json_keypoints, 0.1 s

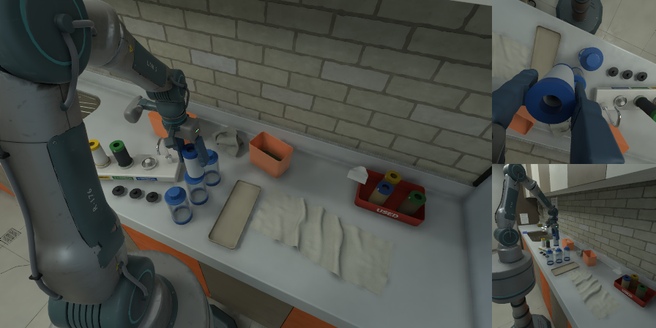R 408 170 307, 0 -1 -100, -21 98 -1, 57. Base. Camera 49 -263 901, 56 34 -76, 53 -85 1
{"arm": {"points": [407.7, 171.7, 426.9, 415.8, 132.8, 307.3, 399.3, 207.9, 306.5]}, "base": [0.0, 0.0, 0.000]}

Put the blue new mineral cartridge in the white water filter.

{"arm": {"points": [405.0, 227.1, 427.6, 413.7, 194.6, 307.6, 395.7, 259.7, 307.6]}, "base": [0.1, -0.1, 0.000]}
